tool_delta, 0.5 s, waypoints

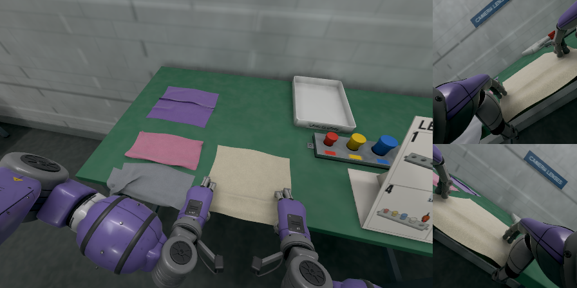R 175 544 208, 9 90 43, 18 -43 88, 71, tips 15 4 125, 24 91 125, 6 88 125, -10 40 66. L -25 542 240, 9 89 45, -18 46 -87, 73, tips 15 -3 124, 24 -91 126, 6 -91 126, -10 -40 66. Base. Head 12 50. Camera 540, 0 77 64, 100 0 0

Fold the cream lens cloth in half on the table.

R498508486508500500490t500503500i500496500m500498500r500500496 L501484491493500500499t500500500i499501500m500500500r500500500 B500500500
